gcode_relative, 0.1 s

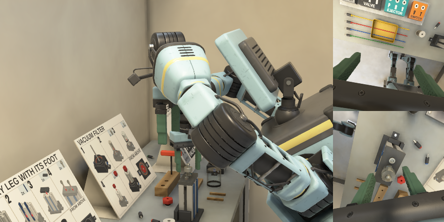R 449 -93 177, 1 0 -100, 82 57 1, 56. L 411 264 385, 0 0 -100, 0 -100 0, 110. Base. Camera 110 1341 679, 27 -94 -21, -96 -27 -2

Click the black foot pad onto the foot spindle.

T1 G91 G1 X-0.1 Y-0.2 Z9.9
